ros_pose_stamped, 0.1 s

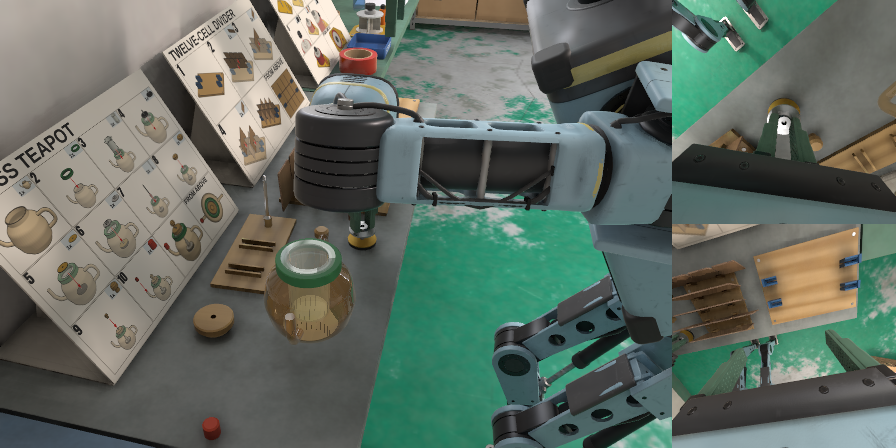R 434 -342 1073, 0 0 -100, 0 -100 0, 110. L 421 40 844, 0 0 -100, 77 64 0, 17. Base. Camera 283 830 1409, 19 -79 -58, -97 -23 0
right_pose: {position: {x: 0.4339, y: -0.3420, z: 1.0726}, orientation: {x: -1.000, y: 0.000, z: 0.000, w: 0.000}}
right_gripper: {position: 0.1100}
left_pose: {position: {x: 0.4206, y: 0.0403, z: 0.8438}, orientation: {x: 0.424, y: 0.906, z: 0.001, w: 0.001}}
left_gripper: {position: 0.0170}
base: {forward: 0.0000, left: 0.0000, turn_left: 0.000}

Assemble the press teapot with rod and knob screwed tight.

right_pose: {position: {x: 0.4339, y: -0.3419, z: 1.0726}, orientation: {x: -1.000, y: 0.000, z: 0.000, w: 0.000}}
left_pose: {position: {x: 0.4206, y: 0.0403, z: 0.8382}, orientation: {x: 0.424, y: 0.906, z: 0.001, w: 0.002}}
left_gripper: {position: 0.0093}
base: {forward: -0.0002, left: 0.0002, turn_left: 0.000}
